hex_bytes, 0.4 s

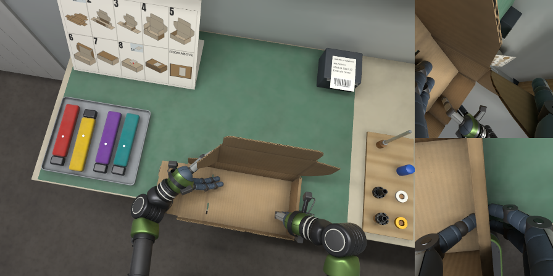R 260 970 18, 7 98 20, 98 -3 -17, 10, tips 0 -14 143, 12 13 145, -12 13 145. L 38 917 155, 89 23 39, 0 -86 50, 126, tips 0 74 146, 12 -74 147, -12 -74 147. Base. Camera 1760, 1 97 26, 100 -1 0

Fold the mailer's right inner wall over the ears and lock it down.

80080280C800800800E968007AD8288007BD8188007C581880E9076ED86883489300080080C7F4800800800800800800800800800
